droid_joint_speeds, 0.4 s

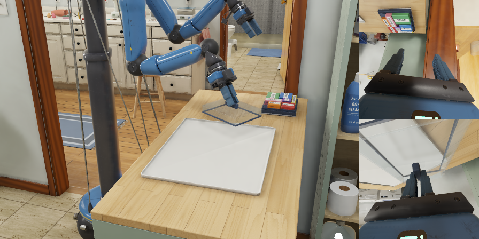R joints 25 -7 120 -18 -80 28, 427 -452 113, 34 -49 -80, 82 57 0, 13. L joints -22 26 109 9 -96 -10, 605 -39 287, 51 -39 -77, 60 80 0, 70. Torso joints 767. Base. Camera 154 -1770 611, 5 92 -39, 100 -6 -2

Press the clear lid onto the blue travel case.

[-0.01, 0.05, -0.04, 0.39, 0.13, -0.65, 1.00, 0.00, 0.00, 0.00, 0.00, 0.00, 0.00, 0.26, 0.000, 0.000, 0.000, 0.000]
